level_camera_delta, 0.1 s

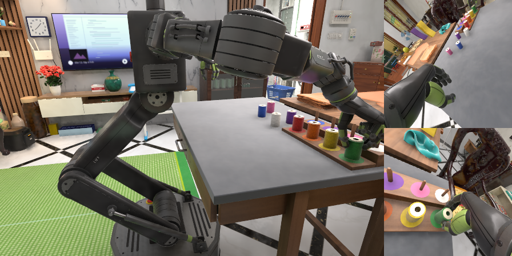R 425 242 532, 4 100 3, 98 -3 -19, 26, tips 15 28 124, 24 70 126, 6 68 125, -10 43 56, -22 42 51. L 93 148 1248, 8 100 -4, -86 9 50, 30, tips 15 -25 124, 21 -69 126, 4 -69 125, -12 -69 122, -28 -72 109. Base. Camera 1041, -1 33 94, 100 2 0

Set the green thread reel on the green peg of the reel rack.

R500500500500500500485t501507498i499494498m500497499r500500500l501499501 L500500500500500500499t500500500i500500500m500501500r500501500l500500500 B500500500
